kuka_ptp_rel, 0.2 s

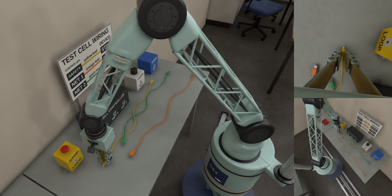R joints 28 35 118 0 28 -64, 615 -318 26, 0 0 -100, 59 -81 0, 13. Torso joints 5. Base. Camera 704 252 977, -37 -61 -70, -85 53 -2

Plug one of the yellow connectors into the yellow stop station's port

PTP_REL {A1 0.00, A2 -0.60, A3 -0.15, A4 0.01, A5 0.74, A6 0.24}
GRIP(0.3)
